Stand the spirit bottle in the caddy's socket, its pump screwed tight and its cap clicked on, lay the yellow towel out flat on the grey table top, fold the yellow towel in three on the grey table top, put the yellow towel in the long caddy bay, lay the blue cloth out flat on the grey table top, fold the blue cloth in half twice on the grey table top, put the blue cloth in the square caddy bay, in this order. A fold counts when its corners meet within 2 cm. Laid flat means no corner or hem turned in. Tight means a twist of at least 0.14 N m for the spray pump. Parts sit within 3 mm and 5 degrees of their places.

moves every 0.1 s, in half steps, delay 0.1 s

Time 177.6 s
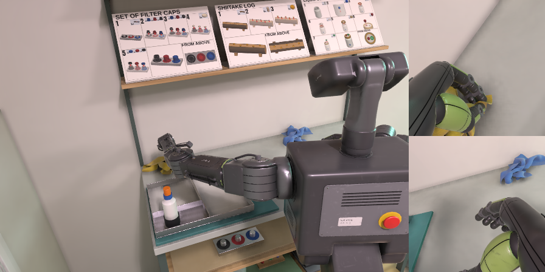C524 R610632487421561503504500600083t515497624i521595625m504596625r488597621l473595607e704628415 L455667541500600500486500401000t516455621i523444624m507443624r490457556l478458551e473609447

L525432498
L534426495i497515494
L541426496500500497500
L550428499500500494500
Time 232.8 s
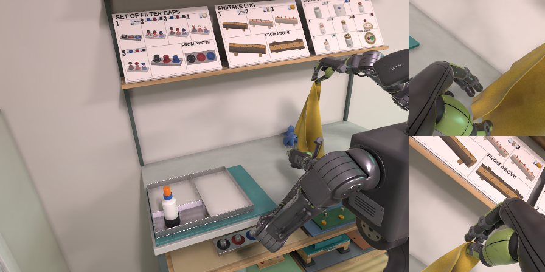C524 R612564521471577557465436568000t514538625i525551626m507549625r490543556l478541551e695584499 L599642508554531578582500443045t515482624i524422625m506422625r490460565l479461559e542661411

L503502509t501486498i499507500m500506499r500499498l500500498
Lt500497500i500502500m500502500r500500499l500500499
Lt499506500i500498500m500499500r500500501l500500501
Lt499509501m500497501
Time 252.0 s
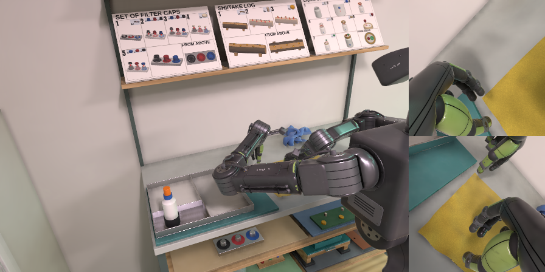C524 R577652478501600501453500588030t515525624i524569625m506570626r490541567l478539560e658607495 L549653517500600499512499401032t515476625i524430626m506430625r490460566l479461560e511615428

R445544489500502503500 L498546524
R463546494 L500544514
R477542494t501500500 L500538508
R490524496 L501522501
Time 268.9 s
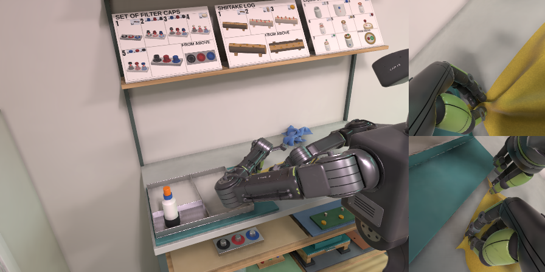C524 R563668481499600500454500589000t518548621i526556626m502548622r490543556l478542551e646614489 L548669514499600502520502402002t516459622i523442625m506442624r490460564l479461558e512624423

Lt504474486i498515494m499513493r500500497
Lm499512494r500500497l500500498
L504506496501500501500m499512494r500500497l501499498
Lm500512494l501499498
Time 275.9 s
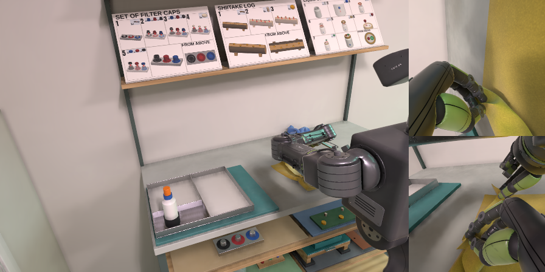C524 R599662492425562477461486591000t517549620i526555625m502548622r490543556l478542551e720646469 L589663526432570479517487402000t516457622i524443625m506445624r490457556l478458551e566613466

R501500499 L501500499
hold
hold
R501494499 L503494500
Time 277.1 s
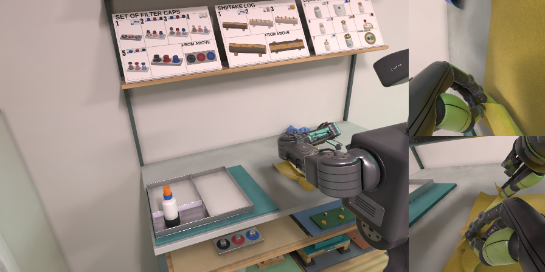C524 R603662493425562477461486591000t517549620i526555625m502548622r490543556l478542551e723646466 L595661528432571479517488402000t516457622i524443625m506445624r490457556l478458551e572613467

hold
R501498499t502520489 L499498499
Rt501512494i495489495m503496497r500499502l500499501 L500498500t502481491i497511495m500508495r500501502l500501501
R504498499t499495501i498500498m503506501r500499503l501499503 L503498500t500499499i499501499m500499500r500502506l501501503
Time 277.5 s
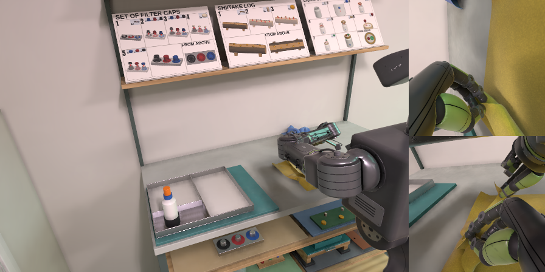C524 R603662493425562477461486591000t517549620i526555625m502548622r490543556l478542551e723646466 L594661528432571479517488402000t516457622i524443625m506445624r490457556l478458551e571613467

R504498499t498485504i498505500m503511503r500498508l501498507 L506498500t500511502i500495500m501493501l501502507
R507498499t497473504i499513500m502521503r500498507l501498506 L506498500t500520502i501487500m500485501l500501505
R507498499t495478504i498505500m502515503 L507496502t500515502i501492501m500491501r500500502
R507498499t498482501i500512500m501514501r500500502l500500502 L507496502t500514501i500489501m500489501r500500502l500500502
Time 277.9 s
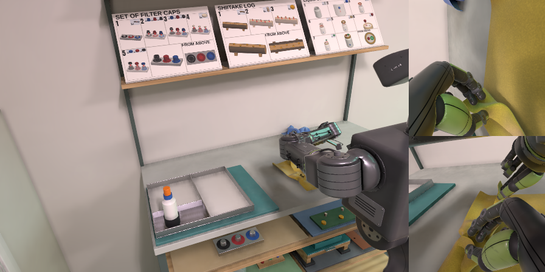C524 R605662494425562477461486591019t516531624i524565625m506565625r490541564l479539558e724645466 L596661529432571479517488402022t515471624i524435625m506434625r490459562l479460557e573613467

R506496497t500492500i500507500m500506500r500500502 L506496500t500507500
Rt501496500l500500501 Lt500504500i500495500r500500502
R500498497 Lr500500502l500500501
R499498499499500499500
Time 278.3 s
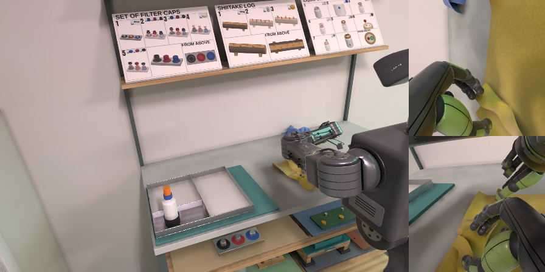C524 R606661494425562477461486591038t515520624i523573626m507573625r490540566l479539559e726644465 L597661529432571479517488402038t515479624i524427626m506427626r490459564l479460559e575612467

Rt500501500 L499498499r500500501
R500498497500500500500
R500500497 L500498497
hold
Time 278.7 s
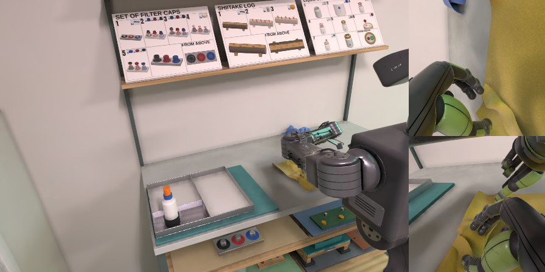C524 R606662494425562477461487591038t515521625i523573626m507573625r490540566l479539559e726644466 L597661529432571479517488402038t515480624i524427626m506427626r490459565l479460559e575612467

hold
hold
R497494497501500496500 L497496497504500496500
R496490496503502489500 L494494497506500492500
R493486496506502483500 L489494497507498487500
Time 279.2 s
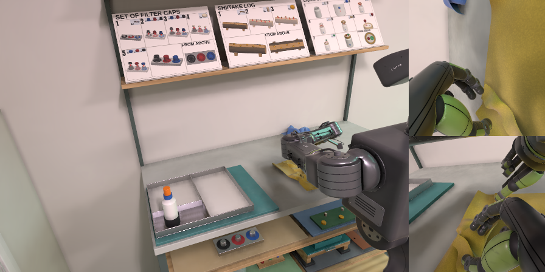C524 R606661494426563477461487591037t515521625i523573626m506573625r490540566l479539559e726644466 L597661529433572480517489402038t515480624i524427626m506427626r490459565l479460559e574612467

R490486496507504479500 L486494497509498483500t500501500i500499500m500499500
R485486496508504473500 L482494495512500480500
R482486495509504472500t500499500 L479494495513500479500
R477488494509504472500 L476494495513500479500
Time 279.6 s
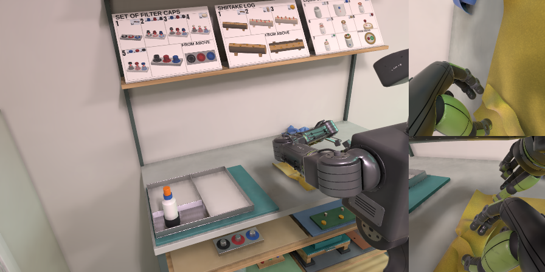C524 R605659494436574482461489591037t515521625i523573626m506573625r490540566l479539559e720644471 L595660529442580485516493402039t515480624i524426626m506426626r490459565l479460559e565613466

R477492494508504470500 L475494494513498479500t500501500i500499500
R476492495508504470500 L473494492513498479500
R473494495509504472500i500501500m500501500 L470496492513500479500t500501500m500499500
R472494494509504475500 L470496492513500482500t500501500
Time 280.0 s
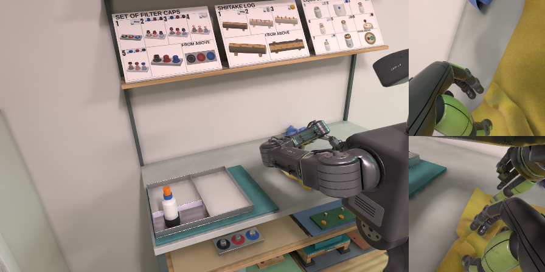C524 R601658493452587488462492592038t515520625i523573626m506573625r490540566l479539559e706643479 L590660529456589493517501401041t515481624i524425626m506426626r490459565l479460559e553616462

R469496494507502479500 L469498494509500486500t500501500i500499500m500499500
R463502497504502487500 L465500492506500492500e459500481
R460506497 L459502492t500501500m500499500
R466512497 L462502492500500500500
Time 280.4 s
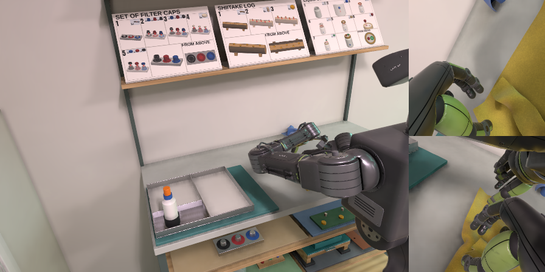C524 R594658493466594494463492592039t515520624i523574626m507574625r490540566l479539559e692641484 L584660528466594500517506402042t515482624i524424626m506425626r490459565l479460559e543618457

R473514498 L470504492t500502500i500499500m500498500
R489524500 L482504495
R503532500 L490504498t500502500i500498500
R518524502
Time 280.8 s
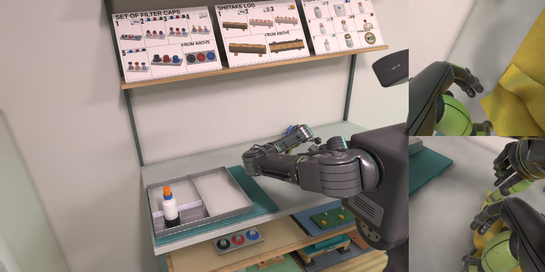C524 R588662493466594494463493593039t515520624i523574626m507574625r490540566l479539559e687643484 L577661527466594500517506402045t515483624i524424626m506423626r490459565l479460559e538618454

R528510500e531506489 L504500499m500499500
R540502501 L506500497t500501500
R544502499 L507500496i500499500m500499500
R542500501 L507500496t500501500
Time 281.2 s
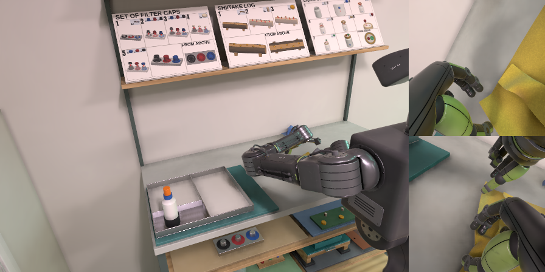C524 R594666493466594494463492593039t515520624i523574626m507574625r490540566l479539559e694644482 L577662527466594500517506402048t515484624i524422626m506422626r490459565l479460559e538618454

R540500501 L506500497t500502500i500498500m500499500
R538500502 L504500496
R537498501 L504500496m500498500
R537498501 L504498496
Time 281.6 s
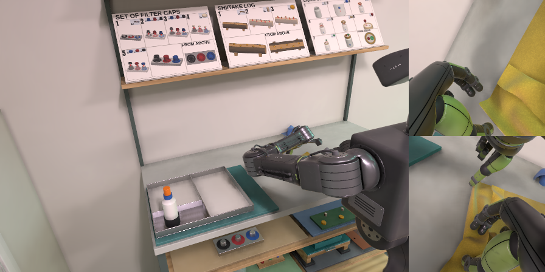C524 R603666494466594494463492593039t515520624i523574626m507574625r490540566l479539559e703643480 L578662527466594500517506402050t515486624i524421626m506421626r490459565l479460559e538618454

R537498498 L503500494t500501500i500499500
R538498499 L504500496
R540498501 L504500496
R540500501
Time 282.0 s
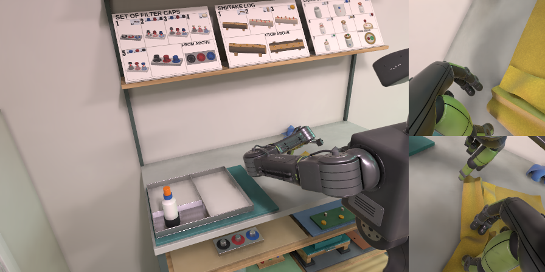C524 R611666494466594494463492593039t515520624i523574626m507574625r490540566l479539559e712640479 L579663526466594500517506402052t515487624i524420626m506419626r490459565l479460559e539619455

R538500499 L503498494t500501500i500499500m500499500
R535498499 L504498496
R534496501 L504500496
R532492502 L503500497
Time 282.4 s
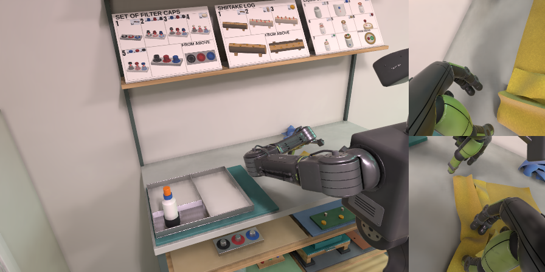C524 R619667494466594494463492593039t515520624i523574626m507574625r490540566l479539559e721637476 L580663526465594500517506402054t515487624i524419626m506419626r490459565l479460559e539619455

R531486503 L503500497
R525478500
R521474499 L501500499
R516476502 L500500497
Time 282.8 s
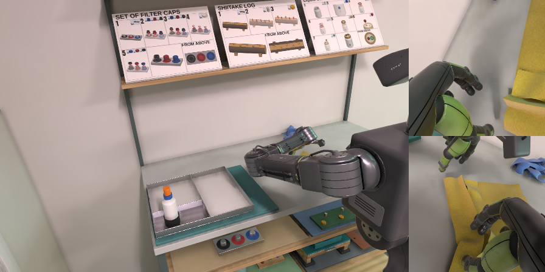C524 R626664495466594494463492593039t515520624i523574626m507574625r490540566l479539559e728632474 L581663526465594500517506402054t515488624i524419626m506419626r490459565l479460559e540619455

R510480502 L500500497
R504488499 L500498497
hold
hold
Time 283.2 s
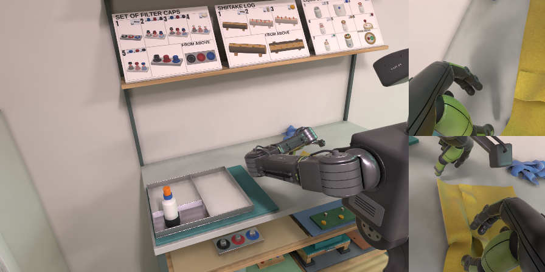C524 R629660496466594494463492593039t515520624i523574626m507574625r490540566l479539559e731629474 L581664525465594500517506402054t515488624i524419626m506419626r490459565l479460559e540619455

R499498499
Ri500499500 Lt500499500i500501500m500501500
R503498500499504496500 L503494500499506496500
R508496503500510492500t500502500m500499500 L506492503499512490500
R513496504500516486500t500501500i500499500 L510490504497518486500t501494500i499503500m500503499
R515496504499522482500t500501500 L513488504496524484500t500496500i500504500m500504500
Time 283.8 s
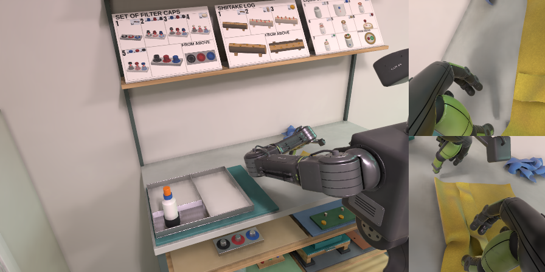C524 R630660496468595495466494594038t515520624i523573626m507574625r490540566l479539559e730629474 L582663526469595500513505401053t515487624i524420626m506419626r490459565l479460559e539619454

R518496507499526479500t500505499i500497499m500497499r500500499l500500499 L517488509496528482500t501490499i499505499m500505499
R521498507499526476500t500501500i500499500m500499500r500499500l501500500 L520490512495530477500t500497500i500504500m500504500
R522498509499528476500t500505499i500497499m500498499r500500499 L521492510496530476500t500492499i500504500m500504499
R522498509499528476500t500500501i500499500m500498500r500500501l500500501 L524492510496530476500t499500500m500503500
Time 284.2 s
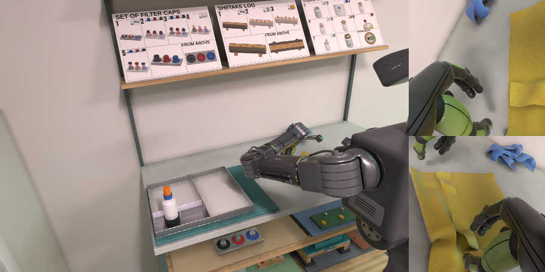C524 R635660498482598498483499598033t515524624i523571625m506572625r490540566l479539559e722631479 L587661528482598502493500400040t515479624i523425625m506425625r490459565l479460559e535619452

R521498510499528476500t500505499i500498500m500497500r500500499l499500500e458488532 L524494510496532479500t500493499i500503499m500504499
R521498510499528479500t500500501r500500501e466476533 L525496512496532482500t500500501i500503500m500503501
R524500510499530487500t500506499i500498500m500498500r500500499l500500499e478476524 L528500512497534489500t501494500i500504500m500502500
R525502509499532496500t499500500i500498500r500500501l501500500e491478514 L534500512499538496500t500500501m500503501
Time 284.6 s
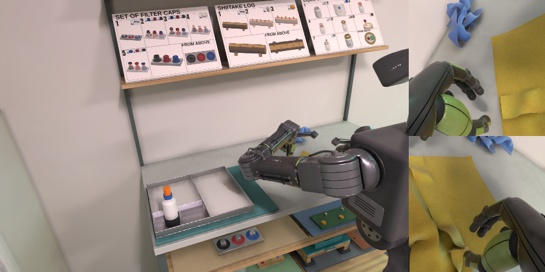C524 R640660501498600500504501600028t515526624i523569625m506569625r490540566l478539559e714628485 L592661531498600501470500405031t515474624i523429625m506429625r490459565l479460559e534620451

R525506509499534499500t500505499i500498500m500497500r500500499e500480508 L537502512497538500500t500495499m500503499
R525510509499532499500t500499500i500498500r500500501e501480507 L539506512499538501500t501488497i499505499m500507498r500500497l500500498
R524512510499530501500t500504500r500500499e503478509 L537510512500536500500t500498500i500501500m500501500r500501500l500501500
R521512507499528501500t500498500r500500501e504478510 L531512509499532501500t500494499i500503500m500503500r500500499l500500499
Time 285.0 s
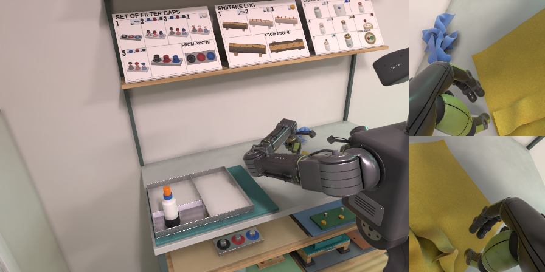C524 R646662503500600499528501596022t515529624i523567625m506566625r490540566l479539559e714624488 L600662534499600499444499417021t516469623i523433625m506433624r490459565l479460559e540618455

R517508506499522499500t500503500i500499500m500498500r500500499 L527506508500524500500t499503501i501499500m500499501r500500502l500500501
R511504503499516499500t500498500m500500501r500500501e500488503 L521502505500518500500t500495499i500503500m500503500r500500499l501500499
R506502500 L510502502500510500500t499506502i500500501m500499501r500500502l500500501
Rm500501500 Ll500500501
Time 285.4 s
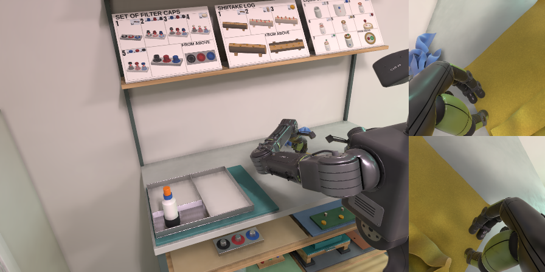C524 R649664505499600497544503590020t515530624i523566625m506565625r490540566l479539559e714621489 L606664536499600498429498429017t515466623i524434625m506435625r490460565l479461559e547619459

Lt500506501i500499500
Rr500500499 L499498496
Rt500497500i500503500m500503500 Lt500504500i500497500m500497500
R500498500e500494503 L501500499
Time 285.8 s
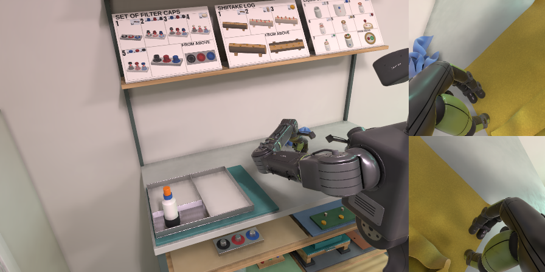C524 R650664505499600497545503589022t515528624i523566625m506566625r490540566l479539559e715620489 L607664537499600498428498430023t515472624i523434625m506434625r490460566l479461559e547618459

R501500501501502501500t500495500i500505500m500505500 L504502501t500505500i500495500m500496500
R501504501m500503500e501488504 L506504503i500497500m500497500
R500506500m500502500 L504506501t500503500i500497500
R500508500501500499500m500501500e499488504 L503510500i500499500
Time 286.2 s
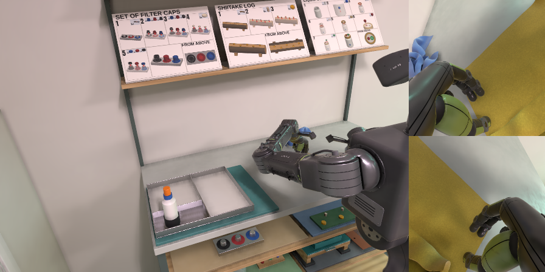C524 R650665506499600498545502589032t515524624i523570625m506571625r490540566l479539559e715619489 L608665537499600498428498430032t515476624i523430625m506430625r490460566l478461559e549619460

R500510497 L499512499m500499500
R497506497
hold
hold
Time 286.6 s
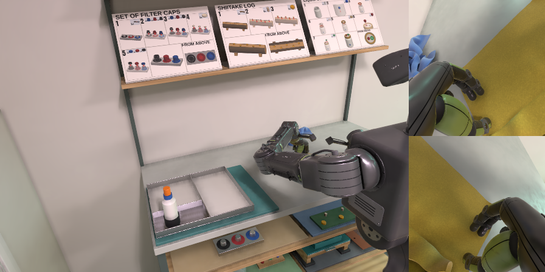C524 R650667506499600498546502589033t515523624i523571625m507571625r490540566l479539559e715618490 L608668538499600498428498430035t515478625i524429625m506429625r490460566l478461559e549620459

R500498497
hold
L500498497
R499500499 L500500497
L500502497
R499502499
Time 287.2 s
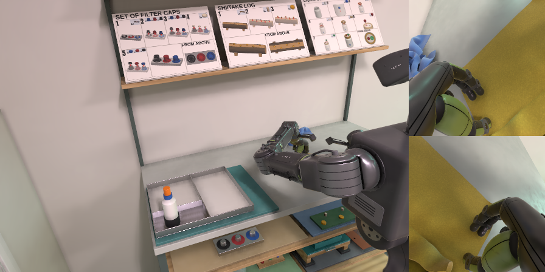C524 R650668506499600498545502589033t515523624i523571625m507572625r490540566l479539559e715618490 L608668538499600498428498430035t515478625i524429625m506428625r490460566l478461559e550620459

L497500497
R499500496 L497500497
hold
hold
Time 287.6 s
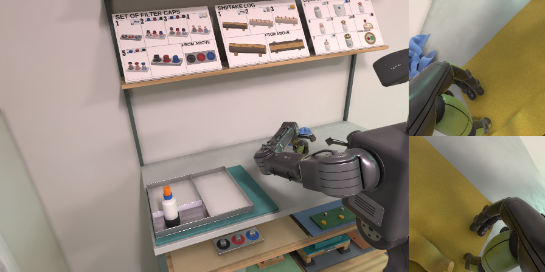C524 R650668506499600498545502589033t515523624i523571625m507572625r490540566l479539559e715618489 L608668538499600498428498430035t515478625i524429625m506428625r490460566l478461559e550620459

hold
R499500499 L499502499
hold
R499502499 L499502496501500501500
hold
R499502496t500496501i500505501m499505501 L496502496t500504500i500495500m500496500
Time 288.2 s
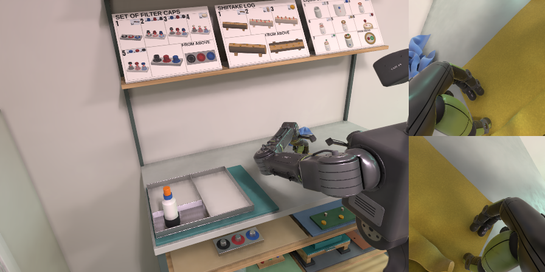C524 R650668506499600499545501589033t515523624i523571625m506571625r490540566l479539559e715618489 L608668538498600499428498430035t515478625i523429625m506429625r490460566l478461559e549620459

R496502493 L494504494i501495500m500495500
R496502490t500493500i501510500m500510500 L493504493t500507500i501491500m499491500
R496502490t500494500i501510500m500509501 L492502491i500491500m499492500
R496502490t500492500i501512500m500511501 L493502490t500507500i500488500m499489500
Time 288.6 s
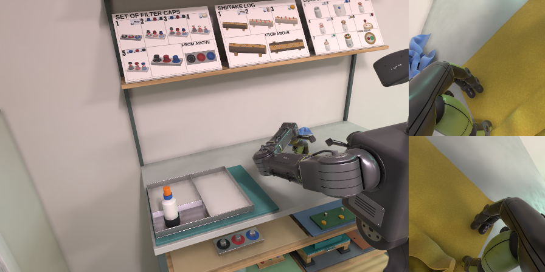C524 R650668505499600499545501589044t515518624i523577625m506577625r490540566l479539559e714618490 L607668537498600499428498430046t515483625i524423625m506422625r490460566l478461559e548621459

R496502490i501510500m500510501 L494504491i500490500m500491500
R496502490t500493500i500511499m500512500 L493504493t501507500i500489500m500489500
R496502490i500508499m500510500 L493504493i500491500
R497502491t500493500i500504500m500512500 L494502491t500507500i500490499m500490500
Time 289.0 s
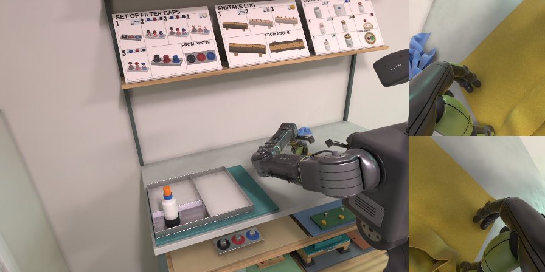C524 R649668503499600499545501589064t515510625i524590625m506587625r490540566l479539559e713619490 L606668535498600500428499430064t515490625i524411625m506411624r490460566l478461559e546621458

R497502491i500499501m500510500 L494502491t500505500
R497502491i500497501 L496502493i500497500m500495501
Rm500504501 L497502494i500504501m500498501
Rt501504500m500498501 Lt500496500i500506501m500502501r500500499
